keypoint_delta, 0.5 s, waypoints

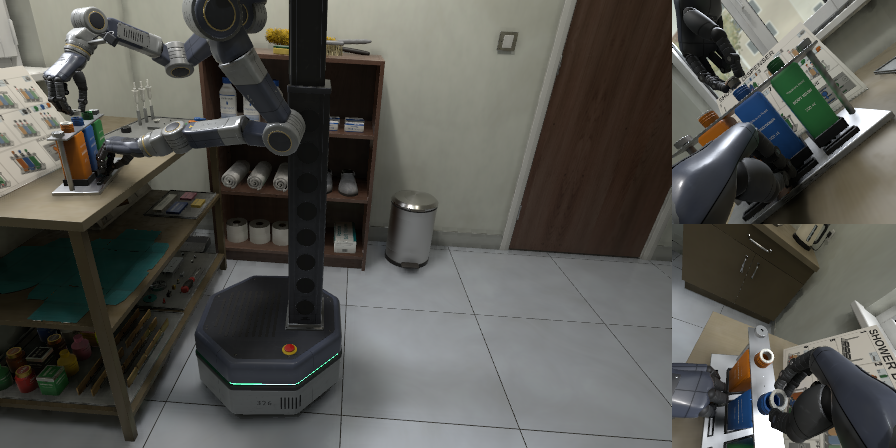R -681 247 1106, 2 100 1, -40 2 -92, 21, tips 15 27 124, 23 64 125, 6 63 125, -10 41 62, -22 39 56. L -618 409 1102, -58 82 0, 82 58 1, 0, tips 12 -48 121, 21 -48 125, 4 -53 127, -12 -47 121, -28 -49 110. Base. Camera 1199, 2 45 89, 100 -5 0

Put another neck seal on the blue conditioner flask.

R500506500494500485505499512t500503499i500498500m500499500r500500500l500500500 L500503500502501500502501500t504501501i500505499m500506497r500500500l500500500 B500500500
